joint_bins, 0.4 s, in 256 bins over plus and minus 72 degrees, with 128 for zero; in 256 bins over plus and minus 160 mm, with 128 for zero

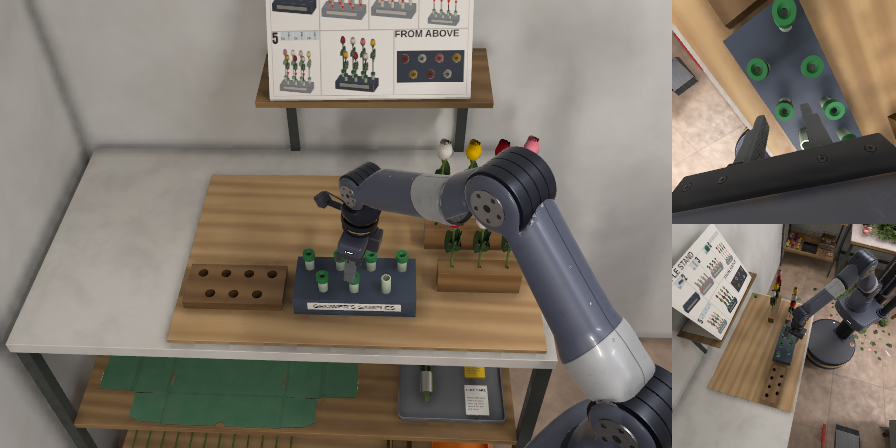R joints -2 51 66 4 57 -30, 634 36 934, 10 6 -99, 51 -86 0, 42. Torso joints 529. Base. Camera -80 624 2014, 55 -42 -72, -65 -76 -5

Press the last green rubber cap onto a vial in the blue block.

128 127 130 128 128 128 98 128 128 128 128
